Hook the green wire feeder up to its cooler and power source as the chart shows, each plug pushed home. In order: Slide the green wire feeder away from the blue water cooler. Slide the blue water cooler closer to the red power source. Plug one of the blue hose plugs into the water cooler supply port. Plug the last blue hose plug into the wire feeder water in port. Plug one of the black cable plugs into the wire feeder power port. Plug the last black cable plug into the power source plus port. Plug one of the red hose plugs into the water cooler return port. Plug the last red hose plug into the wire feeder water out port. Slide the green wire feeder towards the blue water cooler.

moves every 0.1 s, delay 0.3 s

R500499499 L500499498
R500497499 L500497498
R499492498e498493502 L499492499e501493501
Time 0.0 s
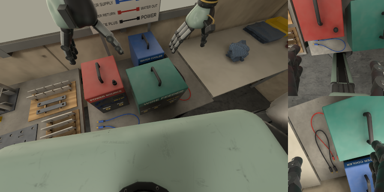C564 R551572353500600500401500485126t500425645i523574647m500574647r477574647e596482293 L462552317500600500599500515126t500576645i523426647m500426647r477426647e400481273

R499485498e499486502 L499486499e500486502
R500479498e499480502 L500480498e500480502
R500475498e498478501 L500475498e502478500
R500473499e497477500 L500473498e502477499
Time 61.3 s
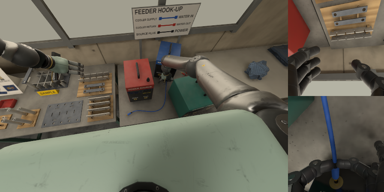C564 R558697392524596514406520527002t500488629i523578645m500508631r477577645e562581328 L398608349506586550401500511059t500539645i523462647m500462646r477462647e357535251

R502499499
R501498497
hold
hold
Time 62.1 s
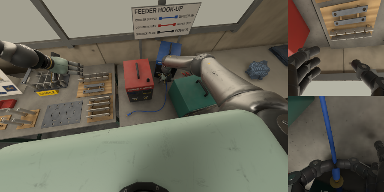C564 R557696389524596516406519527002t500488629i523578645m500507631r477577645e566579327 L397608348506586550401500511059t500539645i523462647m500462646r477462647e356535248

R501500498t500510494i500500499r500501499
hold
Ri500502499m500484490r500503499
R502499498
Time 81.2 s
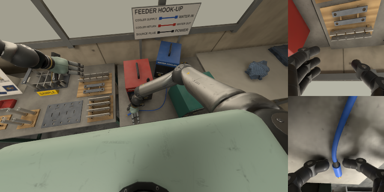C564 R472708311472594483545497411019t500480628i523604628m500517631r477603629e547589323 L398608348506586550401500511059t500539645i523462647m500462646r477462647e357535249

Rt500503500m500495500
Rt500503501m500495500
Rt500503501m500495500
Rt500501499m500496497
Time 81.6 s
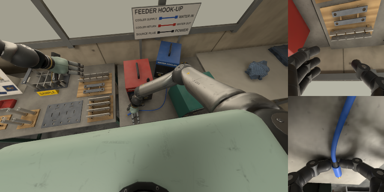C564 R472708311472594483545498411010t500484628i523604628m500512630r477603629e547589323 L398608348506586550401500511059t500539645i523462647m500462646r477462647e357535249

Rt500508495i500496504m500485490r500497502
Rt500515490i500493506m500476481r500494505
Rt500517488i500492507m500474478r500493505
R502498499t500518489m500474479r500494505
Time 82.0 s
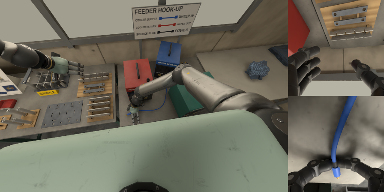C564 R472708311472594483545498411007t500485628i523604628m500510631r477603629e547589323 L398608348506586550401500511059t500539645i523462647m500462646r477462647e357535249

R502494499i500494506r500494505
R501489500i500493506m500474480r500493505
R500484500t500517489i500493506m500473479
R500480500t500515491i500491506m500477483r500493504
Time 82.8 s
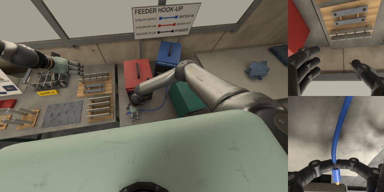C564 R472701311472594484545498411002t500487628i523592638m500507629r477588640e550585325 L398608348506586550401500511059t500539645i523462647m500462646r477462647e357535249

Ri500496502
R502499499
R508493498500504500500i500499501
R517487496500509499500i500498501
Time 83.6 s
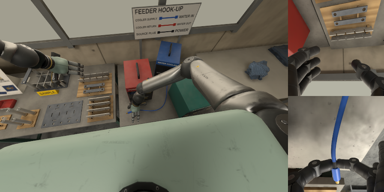C564 R477695310471595486537498407003t500487629i523583644m500508630r477580645e556582327 L398608348506586550401500511059t500539645i523462647m500462646r477462647e357535249

R535482490498518497500t500512493i500502499m500481488
R535487488498517497500t500514492i500499500m500479485
R536490487498518498500r500499500
R537493486498518499500t500510494i500499500m500484490r500498501e535496491
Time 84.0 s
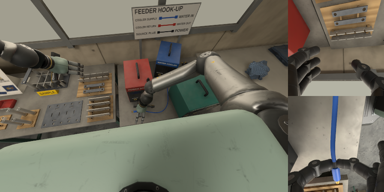C564 R490685307473596492511495401003t500487629i523583643m500508630r477580645e570577328 L398608348506586550401500511059t500539645i523462647m500462646r477462647e357535249

R539495484497518499500t500509495i500498501m500485491
R539496484497518499500i500497501r500498500
R539497483497518499500r500499500
R537497484497518499500
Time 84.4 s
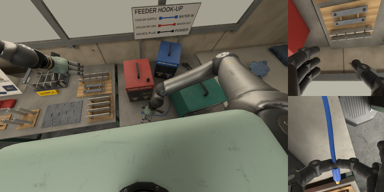C564 R505681302474596497484492402003t500487629i523583643m500508630r477579645e586575325 L398608348506586550401500511059t500539645i523462647m500462646r477462647e357535249

R536498484497518500500i500498501
R537499484498518500500
R538499484498518500500e538492470
R540500483498518500500e537491465
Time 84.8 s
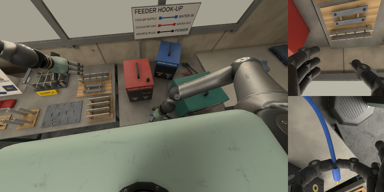C564 R521680295474597499457488410003t500487629i523579644m500508631r477577645e602574317 L397608348506586550401500511059t500539645i523462647m500462646r477462647e356535249

R540501483498518500500e540493456
R541502484498518500500e539491452
R542504485498518500500
R542505485498518501500
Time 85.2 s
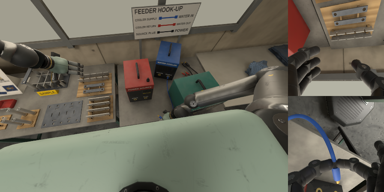C564 R538680289475597503435485426003t500487629i523578645m500508631r477578645e620572303 L397608348506586550401500511059t500539645i523462647m500462646r477462647e356535249

R543507487499518501500 L500499499
R548509488499518500500t500511494m500483489
R551510492498516500500t500510495m500485491
R551511497498514500500
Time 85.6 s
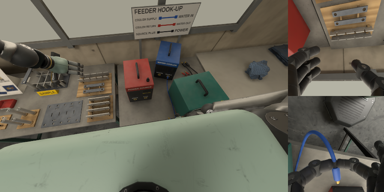C564 R555682283476597507417483447003t500487629i523578645m500508631r477578645e634566283 L397608348506586550401500511059t500539645i523462647m500462646r477462647e356535249

R549513502498511499500
R546515505498509499500
R537518503499506499500t500510494
R528520500499504499500
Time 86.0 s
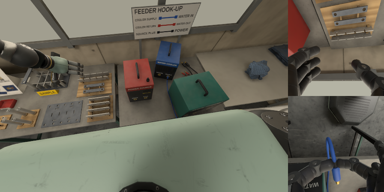C564 R577687281478597509407482468003t500487629i523578645m500508631r477578645e641557268 L397608349506586550401500511059t500539645i523462647m500462646r477462647e356535250

R515517499m500483489
R505512498500501500500m500484490
R500507499
R500502499
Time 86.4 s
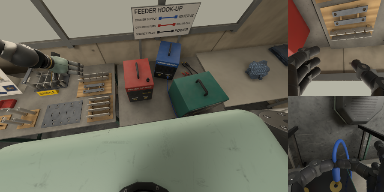C564 R592695282480598509405482476003t500487629i523578645m500508631r477578645e641556266 L397608349506587550401500511059t500539645i523462647m500462646r477462647e356535250

hold
hold
hold
hold
hold
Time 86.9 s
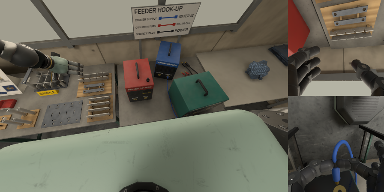C564 R592697282480597509404482476003t500487629i523578645m500508631r477578645e641559268 L397608348506586550401500511059t500539645i523462647m500462646r477462647e356535249

R499500499
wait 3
R499499502
R498499505
R497498508500499500500
R497498509
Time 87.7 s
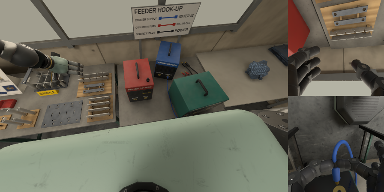C564 R592697282480597509404482476003t500487629i523578645m500508631r477578645e641559268 L397608348506586550401500511059t500539645i523462647m500462646r477462647e356535249

R497499510500499500500
R498500508
R498499506
R499499504
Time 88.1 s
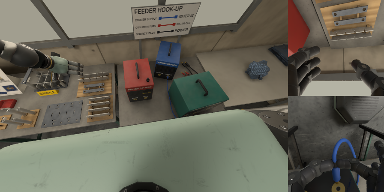C564 R591697285480597509405482476003t500487629i523578645m500508631r477578645e640559269 L397608349506586550401500511059t500539645i523462647m500462646r477462647e356535249

R499500502
hold
hold
hold
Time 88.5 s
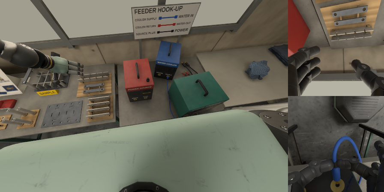C564 R590697288480597509405482475003t500487629i523578645m500508631r477578645e640559270 L397608348506587550401500511059t500539645i523462647m500462646r477462647e356535249

R501499498500499500500
R502498498500498500500
R501498499
R499499501
R498500503
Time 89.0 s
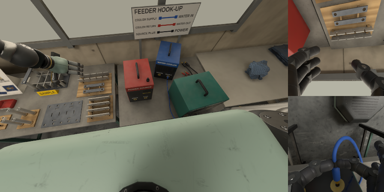C564 R590697288479597509405482474003t500487629i523578645m500508631r477578645e640559270 L397608348506586550401500511059t500539645i523462647m500462646r477462647e356535249

R498500504
R498499504
R498499503
R498498503
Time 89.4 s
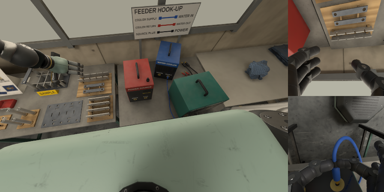C564 R590697289479597509405482474003t500487629i523578645m500508631r477578645e640560271 L397608348506586550401500511059t500539645i523462647m500462646r477462647e356535249

R498497504
R498497506t500512493m500482488
R498498507t500514491m500479485
R497498509t500515490m500477483
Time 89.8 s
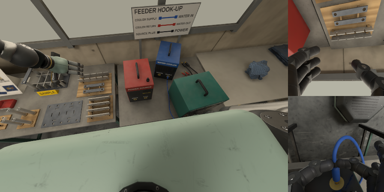C564 R589697291479598508405482474003t500487629i523578645m500508631r477578645e640560271 L397608348506586550401500511059t500539645i523462647m500462646r477462647e356535249

R496498511t500517488m500474480
R496497512t500519487m500472477
R496496512t500519486m500471476
hold
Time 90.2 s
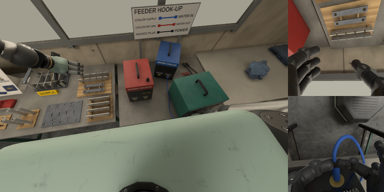C564 R589696292480598508405482474003t500487629i523578645m500508631r477578645e639560272 L397608349506586550401500511059t500539645i523462647m500462646r477462647e356535250

R497496509t500520486
hold
hold
R498498503
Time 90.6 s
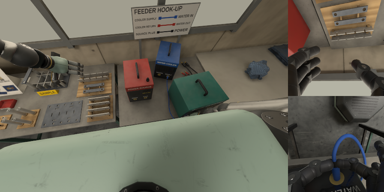C564 R589696294480598507405482474002t500487629i523578645m500507631r477578645e639560273 L397608349506586550401500511059t500539645i523462647m500462646r477462647e356535250

R499500499
R500500496
R501500494
R501499494t500518487i500499500m500472478r500499500
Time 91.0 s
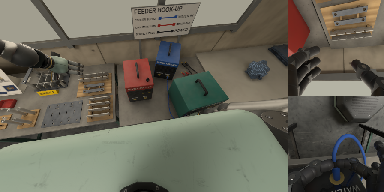C564 R589696294480598508405482474002t500487629i523578645m500507631r477578645e639560272 L397608349506586550401500511059t500539645i523462647m500462646r477462647e356535250

Rt500515489m500476482
Rt500517488m500474480
Rt500519486m500472476
R501500495i500501500m500471476r500501500 L501498498
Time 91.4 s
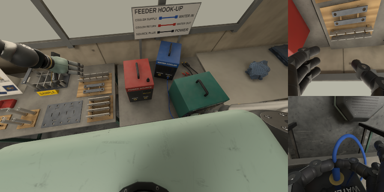C564 R589696292479597509405482474002t500488629i523578645m500507631r477577645e640560271 L397608348506587550401500511059t500539645i523462647m500462646r477462647e356535249

R501500496t500513490i500507497m500479483r500507497 L505495498501498500500
Rt500500498i500517491m500497495r500514493 L509492498501497500500
R501500496t500492499m500511499r500519489 L514488497501495500500
R501499496t500490500i500516490m500514500r500517489 L518486497502494500500
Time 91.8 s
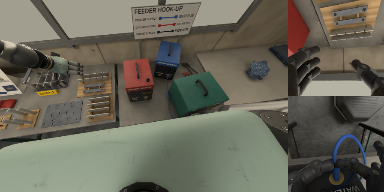C564 R589696292479597509405482474002t500488629i523577645m500507631r477577645e640560271 L397608348506587550401500511059t500539645i523462647m500462646r477462647e356535249

R502493496t500490501i500511491m500515501r500513490 L520484498502493500500
R503485497t500494500i500509492m500508501r500508493 L520484499502493500500
R505478496t500498500i500506495m500502500 L520484499501493500500
R508473494 L519484499501493500500
